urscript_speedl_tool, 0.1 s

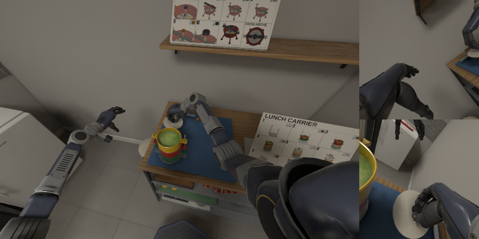R -41 605 570, -11 99 5, -91 -12 40, 19, tips 15 28 124, 21 63 125, 3 62 126, -13 56 122, -27 59 110. L -337 546 509, 16 80 57, -21 60 -77, 96, tips 15 12 123, 21 -106 124, 4 -106 125, -13 -107 122, -28 -104 102. Base. Camera 1563, 0 73 69, 100 0 0

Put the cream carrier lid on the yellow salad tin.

speedl(in_tool([0.062, -0.008, -0.211, 0.00, 0.00, 0.00]), a=5) # right
rq_move(243) # right
set_thumb([0.000, 0.000, 0.000]) # right
set_index([0.000, 0.000, 0.000]) # right
set_middle([0.000, 0.000, 0.000]) # right
set_ring([0.000, 0.000, 0.000]) # right
set_little([0.000, 0.000, 0.000]) # right
speedl(in_tool([0.000, 0.000, 0.000, 0.00, 0.00, 0.00]), a=5) # left
rq_move(0) # left
set_thumb([0.000, 0.000, 0.000]) # left
set_index([0.000, 0.000, 0.000]) # left
set_middle([0.000, 0.000, 0.000]) # left
set_ring([0.000, 0.000, 0.000]) # left
set_little([0.000, 0.000, 0.000]) # left
set_base([0.000, 0.000, 0.00])
